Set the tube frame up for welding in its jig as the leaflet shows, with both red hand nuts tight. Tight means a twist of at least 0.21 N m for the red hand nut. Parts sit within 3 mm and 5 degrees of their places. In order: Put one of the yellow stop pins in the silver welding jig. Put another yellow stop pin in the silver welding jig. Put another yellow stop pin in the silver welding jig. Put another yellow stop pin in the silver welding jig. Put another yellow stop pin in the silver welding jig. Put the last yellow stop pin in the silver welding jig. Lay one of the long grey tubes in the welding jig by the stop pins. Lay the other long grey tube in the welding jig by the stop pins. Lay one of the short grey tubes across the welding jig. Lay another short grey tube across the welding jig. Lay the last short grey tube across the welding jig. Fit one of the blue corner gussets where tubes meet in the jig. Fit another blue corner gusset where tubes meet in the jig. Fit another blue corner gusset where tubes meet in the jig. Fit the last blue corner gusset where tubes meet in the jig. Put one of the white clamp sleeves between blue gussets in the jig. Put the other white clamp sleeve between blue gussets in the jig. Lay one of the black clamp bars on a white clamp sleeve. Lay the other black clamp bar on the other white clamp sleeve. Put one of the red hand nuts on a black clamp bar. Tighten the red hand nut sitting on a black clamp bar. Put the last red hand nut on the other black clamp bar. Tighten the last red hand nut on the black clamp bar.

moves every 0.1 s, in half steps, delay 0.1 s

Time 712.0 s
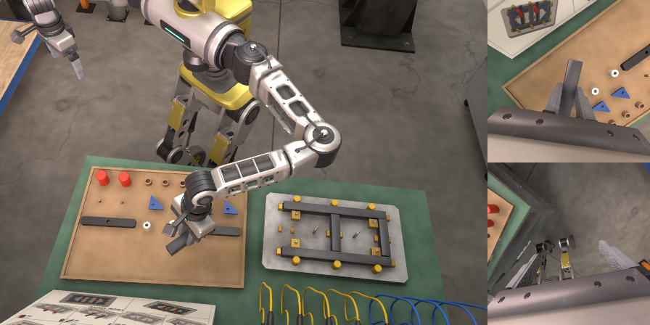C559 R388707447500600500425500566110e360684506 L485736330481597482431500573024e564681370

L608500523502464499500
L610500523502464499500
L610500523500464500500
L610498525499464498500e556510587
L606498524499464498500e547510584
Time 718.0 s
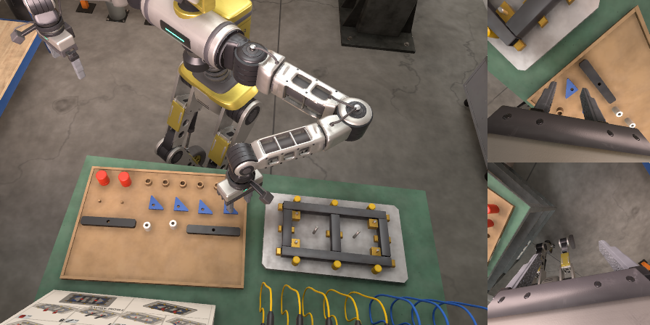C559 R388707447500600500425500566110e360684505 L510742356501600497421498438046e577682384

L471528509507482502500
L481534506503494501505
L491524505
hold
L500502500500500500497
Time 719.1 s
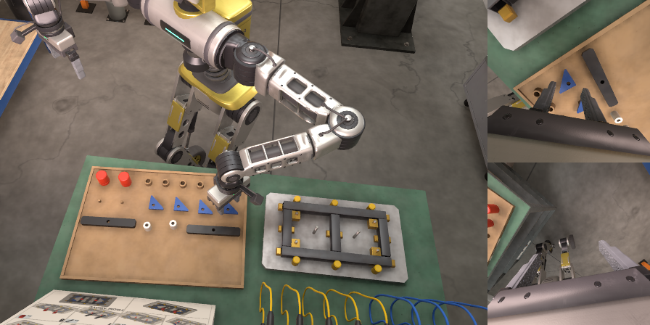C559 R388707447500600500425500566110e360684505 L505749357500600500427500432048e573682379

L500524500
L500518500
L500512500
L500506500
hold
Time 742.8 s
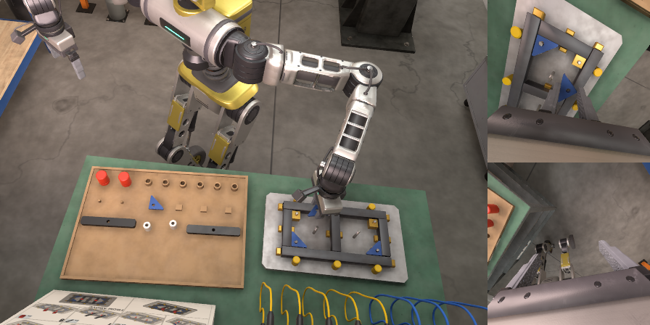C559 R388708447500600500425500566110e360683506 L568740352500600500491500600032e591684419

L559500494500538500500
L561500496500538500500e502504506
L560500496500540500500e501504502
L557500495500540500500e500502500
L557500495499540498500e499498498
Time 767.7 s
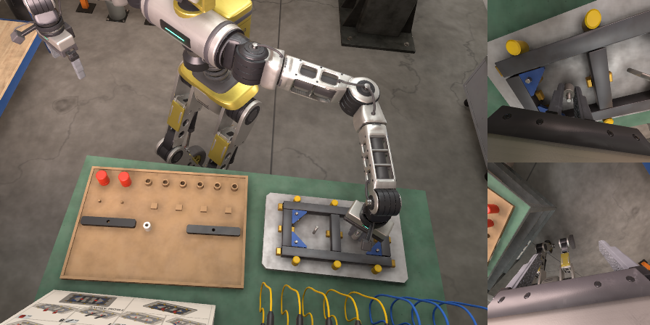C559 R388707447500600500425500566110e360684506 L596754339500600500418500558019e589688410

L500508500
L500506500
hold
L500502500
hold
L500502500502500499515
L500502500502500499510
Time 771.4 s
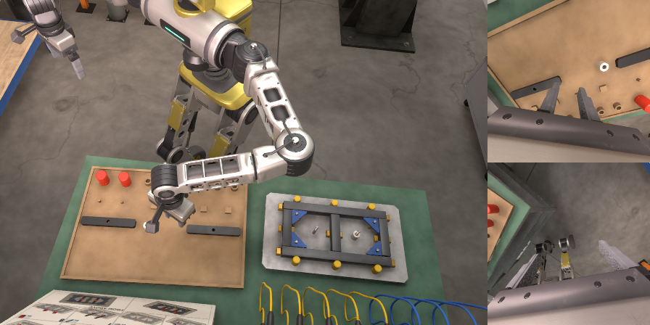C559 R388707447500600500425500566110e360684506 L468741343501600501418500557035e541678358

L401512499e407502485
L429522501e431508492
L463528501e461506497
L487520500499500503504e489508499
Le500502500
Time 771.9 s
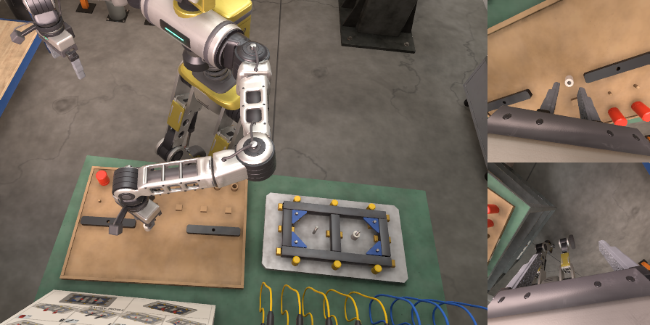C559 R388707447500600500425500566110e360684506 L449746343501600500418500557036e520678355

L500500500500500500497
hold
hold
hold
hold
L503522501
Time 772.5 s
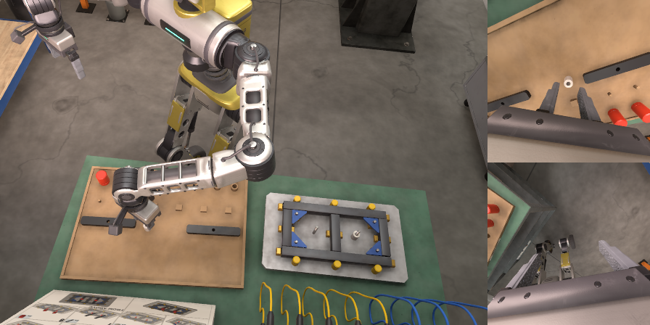C559 R388707447500600500425500566110e360684506 L449746343500600500418500557036e519678355

L505542503
L505550503
L501542502
L500528500
L500516500
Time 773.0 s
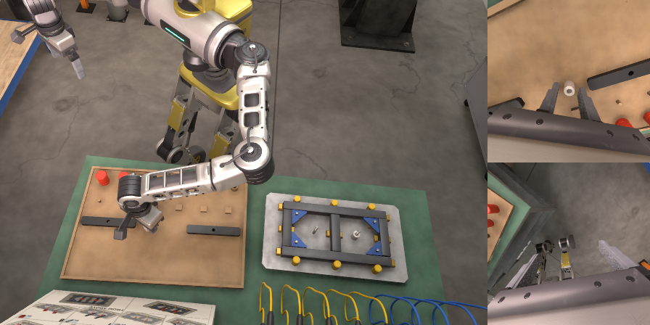C559 R388707447500600500425500566110e360684506 L450756344500600500418500557036e519682355

L500508500
hold
hold
L500500500500500500464
hold
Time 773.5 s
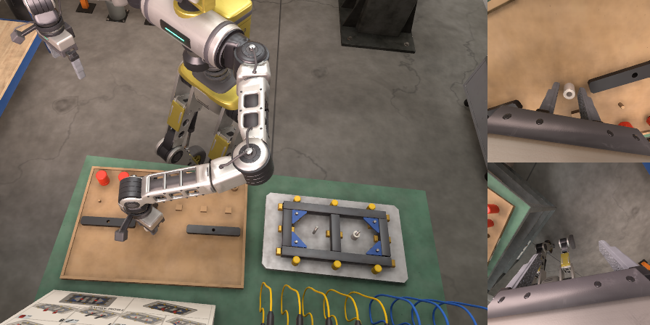C559 R388707447500600500425500566110e360684506 L450757344500600500418500557036e518683355

hold
hold
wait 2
L500480500
L502458499
L513436500
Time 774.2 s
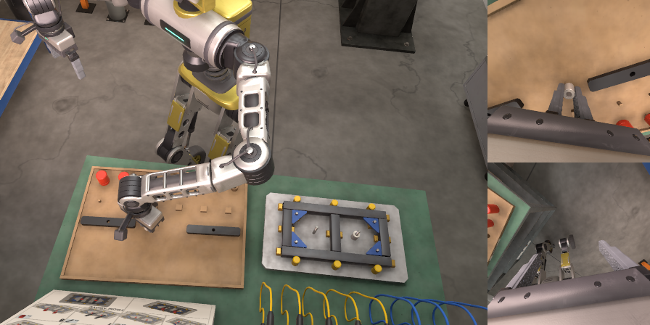C559 R388707447500600500425500566110e360684506 L450755344500600500418500557018e519683355

L530424503
L561432500
L587450498
L604474497
L608490498
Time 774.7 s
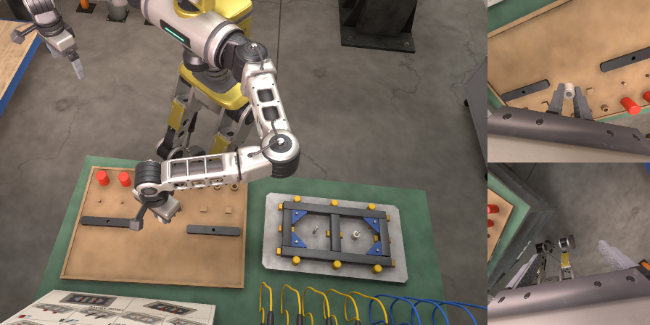C559 R388707447500600500425500566110e360684506 L465739344500600500418500557018e533677356

L608496498
L609494500
L611494501500500500500
L611498501
L611500499
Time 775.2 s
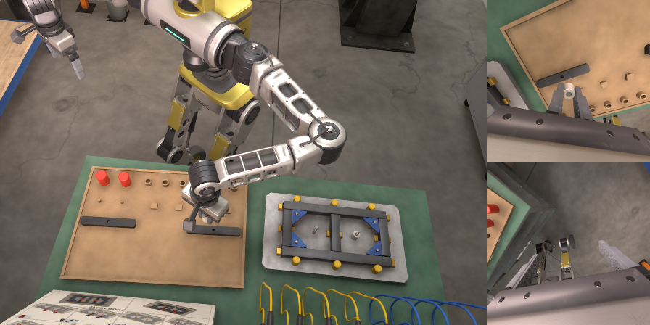C559 R388707447500600500425500566110e360684506 L494737343499600500418500557018e559679367

L610502497
L608504498
L609502500e554518573
L609500500e550522574
L607500500
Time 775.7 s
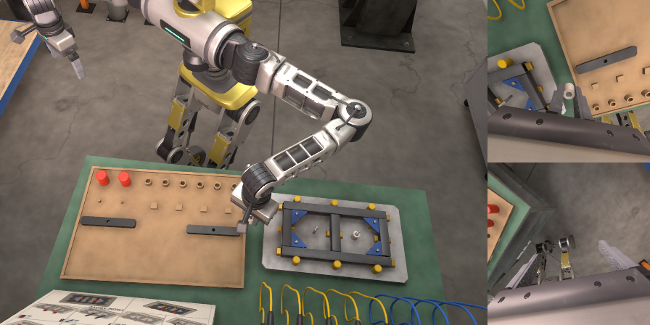C559 R388707447500600500425500566110e360684506 L526737343499600500418499557018e581684390

L608498498
L610494497
L612496497
L610500497e518508551
L597506497e512510540
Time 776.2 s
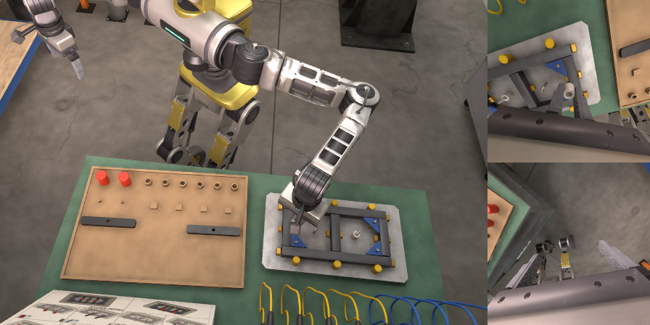C559 R388707447500600500425500566110e360684506 L553737342499600500418499557018e588686404

L579512499e506510527
L547518498
L518520499
L502518499
L500512500
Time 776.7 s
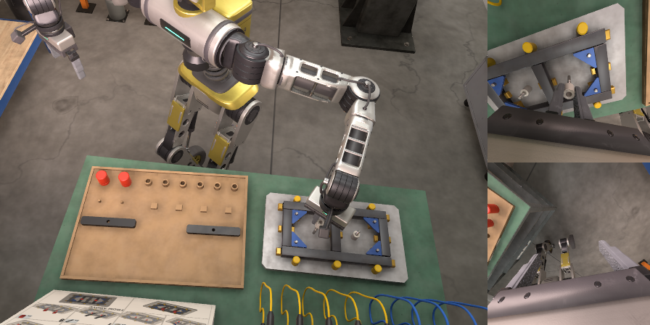C559 R388708447500600500425500566110e360684506 L567741342500600500418500557018e589688410

hold
L500502500
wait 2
L498502501
L497506499
L497510499
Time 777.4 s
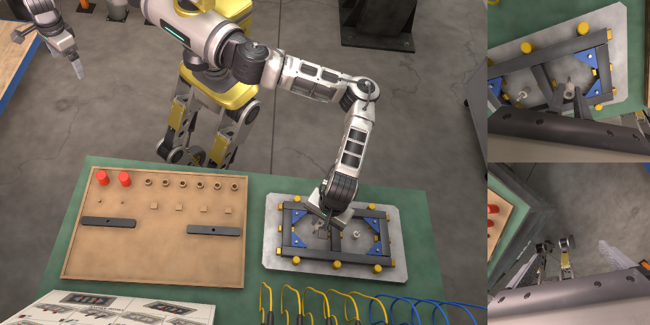C559 R388707447500600500425500566110e360684506 L567742342500600500418500557018e589688410

L499510498
L500508500
L500508500
L500512500
L499514498
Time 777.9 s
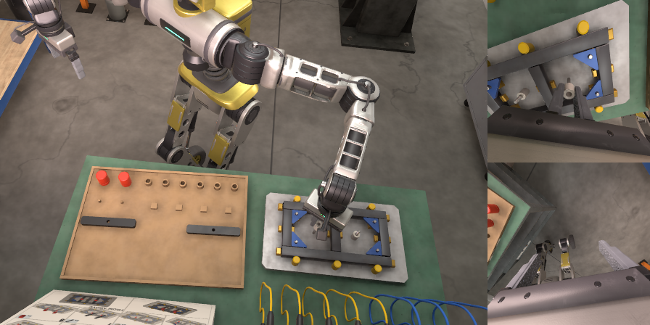C559 R388707447500600500425500566110e360683506 L567744342500600500418500557018e589688410

L499510498
L499510498
L500512500
L500512500
L500512500
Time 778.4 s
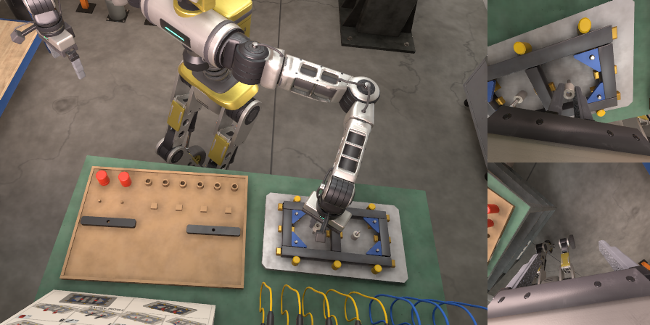C559 R388707447500600500425500566110e360684506 L567747342500600500418500557018e589688410

L499514498
L499514498
L500510500
L500510500
L500512500e499506498
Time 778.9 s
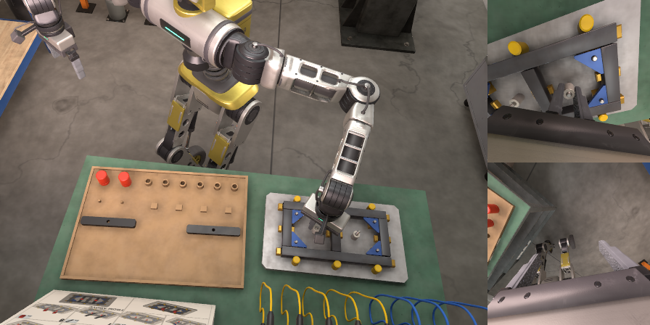C559 R388707447500600500425500566110e360684506 L567750342500600500418500557018e589688410

L499512498e499506498
L499510498e499504496
L499510498e499500496
L499512498e499500496
L499510498e499500498
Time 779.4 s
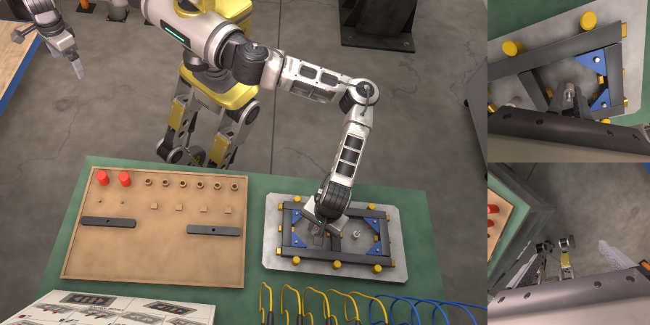C559 R388707447500600500425500566110e360684505 L567753342500600500418500557018e589689409

L499508498e500502500
L500506500e500502500
Le500500500
hold
hold
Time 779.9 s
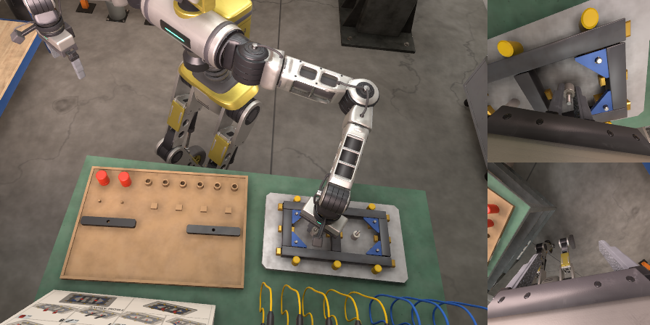C559 R388707447500600500425500566110e360684505 L567755342500600500418500557018e589689409

hold
L499502498500500500515
L499502498500500500511
hold
hold
L501490502
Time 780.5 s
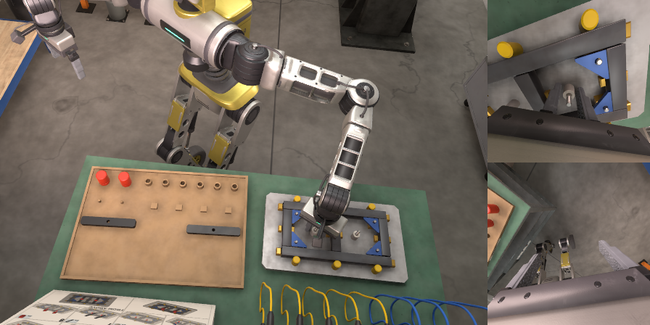C559 R388707447500600500425500566110e360684505 L567755341500600500418500557029e589689409

L501472502
L490454501500502500500
L473440500500508500500e498498494
L455444497500516500505e495500485
L438458496500528500500e491498471
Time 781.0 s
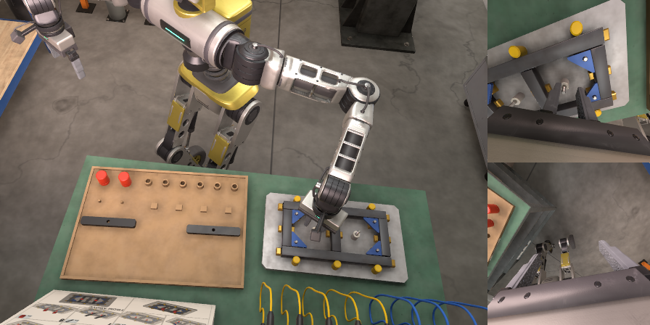C559 R388707447500600500425500566110e360684505 L563745342500600500420500561030e589688409

L424474498502534499500
L411490498500536500500
L406500500500538500500
L406504502500538500500
L406502502500538500504
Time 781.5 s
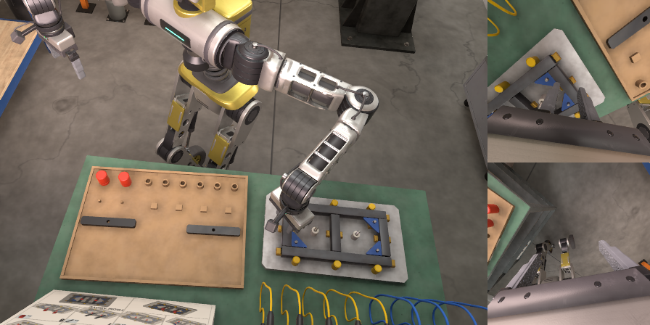C559 R388707447500600500425500566110e360684506 L539741341501600500447501585034e585685397

L406500500501538502500
L406498500501538502503
L406498502500536500500
L406498502500536500500
L406502502501536502500
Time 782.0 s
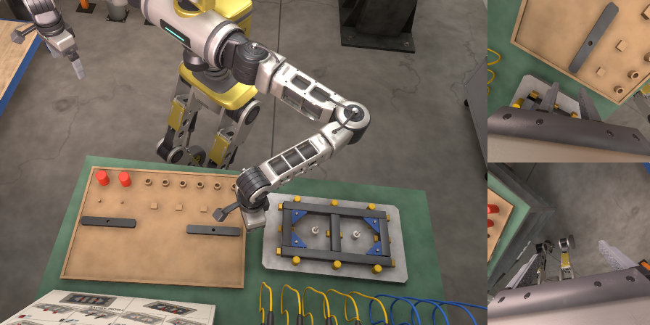C559 R388707447500600500425500566110e360684506 L516740342501600500476500597037e577682384

L413512502501536502503
L425522500500534500500
L445530498500526500500
L468536499
L487530500
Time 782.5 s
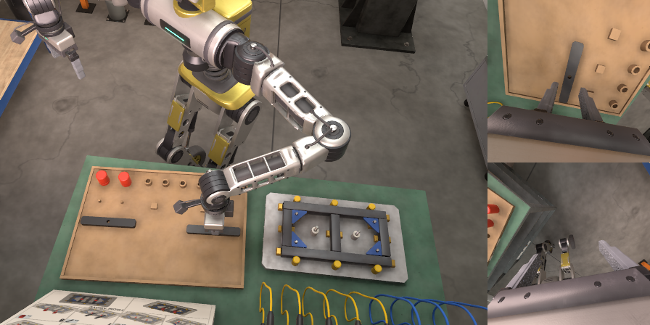C559 R388707447500600500425500566110e360684506 L497746342501600500504500600040e563680370

L497516499
hold
hold
hold
L501520502
L499538503
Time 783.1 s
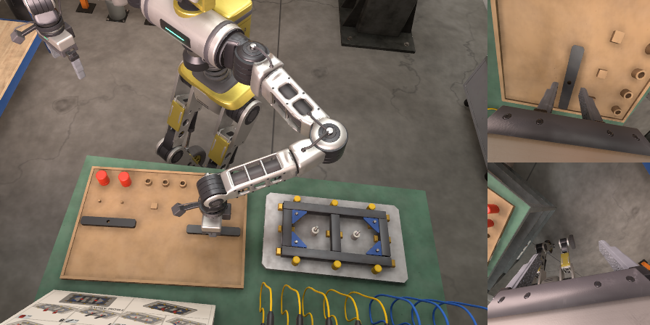C559 R388707447500600500425500566110e360684506 L496749342500600500504500600040e561681369

L499542503
L498532501
L500522500
L502514499
hold
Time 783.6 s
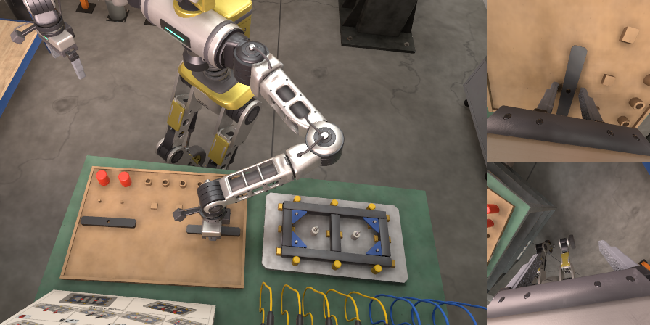C559 R388707447500600500425500566110e360684506 L496758342500600500504500600040e560682368

L500502500
L500500500500500500460
hold
hold
hold
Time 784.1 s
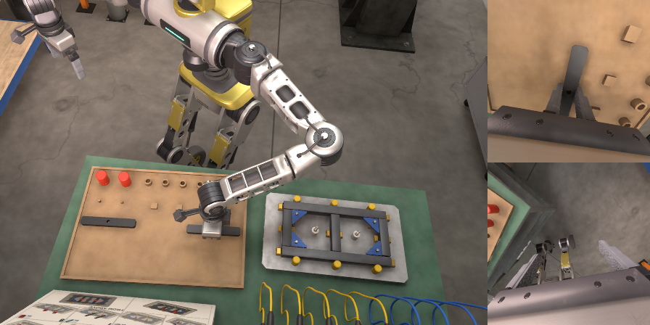C559 R388707447500600500425500566110e360684506 L496758342500600500504500600024e560682368

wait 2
L500478500
L503454501
L516428499
L533418498500494500500
L547434496500482500500
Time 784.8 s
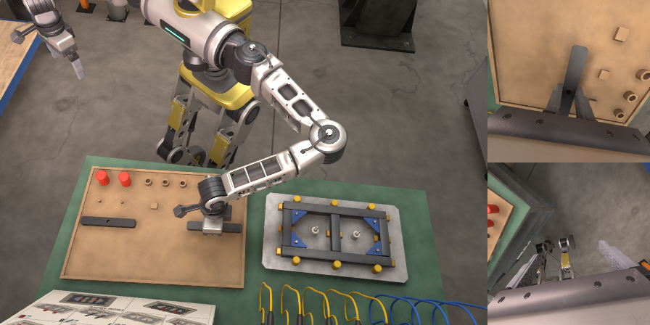C559 R388708447500600500425500566110e360684506 L497750342500600500504500600024e563681370

L556458497500470500500
L568478498500464500500
L579486497500462500500e545512551
Re501504497 L583492497500462500500e544518553
L583494497500462500500e538518555
